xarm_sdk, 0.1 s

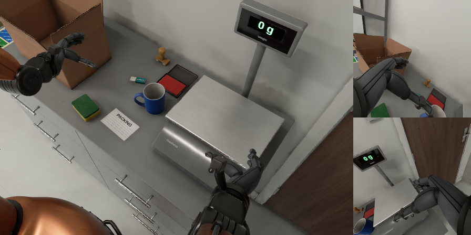R 451 -213 1177, 54 70 -46, 69 -68 -23, 81, tips 13 -10 103, 18 89 104, 3 90 105, -11 90 102. L 498 276 1156, 80 -40 -44, -46 -89 -2, 81, tips 13 26 93, 18 -103 95, 3 -103 97, -11 -104 93. Camera 174 -274 1705, 44 33 -83, 61 -79 1
right.set_servo_cartesian([451.1, -213.2, 1176.6, -153.5, -58.9, 22.3])
right.set_gripper_position(850)
right.move_thumb(12.5, -10.3, 103.3)
right.move_index(17.8, 89.0, 104.3)
right.move_middle(3.3, 89.5, 105.3)
right.move_ring(-10.6, 89.9, 102.2)
left.set_servo_cartesian([498.1, 275.5, 1155.9, -176.9, -63.6, -30.3])
left.set_gripper_position(850)
left.move_thumb(12.6, 26.4, 93.5)
left.move_index(17.6, -103.4, 95.1)
left.move_middle(3.3, -103.1, 96.9)
left.move_ring(-10.6, -104.3, 93.3)

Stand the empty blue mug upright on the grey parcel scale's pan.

right.set_servo_cartesian([451.2, -213.1, 1176.6, -153.6, -58.8, 22.3])
left.set_servo_cartesian([524.9, 262.6, 1123.2, -176.7, -62.2, -34.0])
left.move_thumb(12.6, 24.4, 95.5)
left.move_index(17.7, -101.0, 97.0)
left.move_middle(3.2, -101.3, 98.5)
left.move_ring(-10.6, -102.4, 94.3)
